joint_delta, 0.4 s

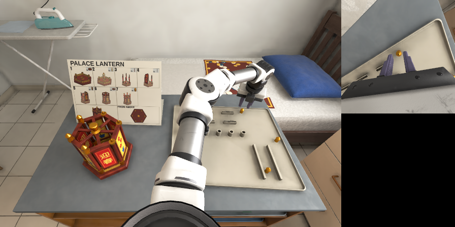R joints 7 92 105 52 85 71 -37, 852 -370 61, 17 -6 -98, -37 -93 -1, 28. Torso joints 633. Base. Head 0 47. Camera 250 0 644, 68 0 -73, 0 -100 0

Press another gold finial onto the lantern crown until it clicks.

R509476509482509481499500
